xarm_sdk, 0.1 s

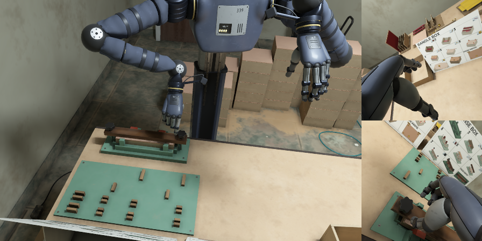R 352 -239 136, 0 0 -100, 97 -24 0, 31, tips 15 15 124, 15 78 125, 7 44 74, -10 40 66, -21 39 60. L 576 62 463, 0 0 -100, -100 0 0, 96, tips 15 12 123, 21 -106 124, 4 -106 125, -13 -107 122, -28 -104 102. Base. Camera 1207 -367 902, -75 13 -65, 14 99 3
right.set_servo_cartesian([352.0, -239.0, 135.7, -180.0, 0.0, 76.1])
right.set_gripper_position(276)
right.move_thumb(15.0, 14.8, 124.4)
right.move_index(15.4, 78.2, 125.4)
right.move_middle(6.7, 43.8, 74.0)
right.move_ring(-9.7, 40.1, 66.2)
right.move_little(-21.4, 39.0, 59.6)
left.set_servo_cartesian([575.8, 61.6, 462.8, 179.9, 0.0, -89.9])
left.set_gripper_position(850)
left.move_thumb(15.1, 12.0, 123.1)
left.move_index(21.1, -105.7, 124.2)
left.move_middle(4.0, -106.2, 125.3)
left.move_ring(-12.6, -106.9, 121.5)
left.move_little(-28.1, -104.4, 102.2)
base.move(0.0, 0.0, 0.0)

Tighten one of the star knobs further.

right.set_servo_cartesian([356.9, -223.7, 122.3, -180.1, 0.1, 76.2])
right.set_gripper_position(273)
right.move_thumb(14.6, 14.7, 124.3)
right.move_index(15.5, 78.6, 125.4)
right.move_middle(6.7, 43.6, 73.6)
right.move_ring(-9.8, 40.1, 65.8)
right.move_little(-20.8, 38.9, 58.8)
left.set_servo_cartesian([575.8, 61.4, 462.9, 179.9, 0.0, -90.0])
